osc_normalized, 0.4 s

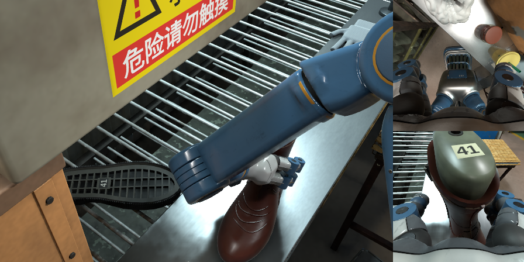R 70 -608 123, -68 -54 -50, -62 79 0, 96, tips 0 -60 116, 15 58 118, -15 58 118. L 515 -32 329, 0 0 -100, 0 -100 0, 115, tips 0 72 116, 15 -71 117, -15 -71 117. Camera 283 -133 682, -11 -70 -71, -99 14 2

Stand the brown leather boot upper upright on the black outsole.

[-0.002, 0.001, -0.002, 0.000, 0.000, 0.000, -0.47, 0.000, 0.028, 0.000, 0.000, -0.027, -0.001, 0.000, -0.027, -0.001, 0.000, 0.000, 0.000, 0.000, 0.000, 0.000, -1.00, 0.000, 0.000, 0.000, 0.000, 0.000, 0.000, 0.000, 0.000, 0.000]
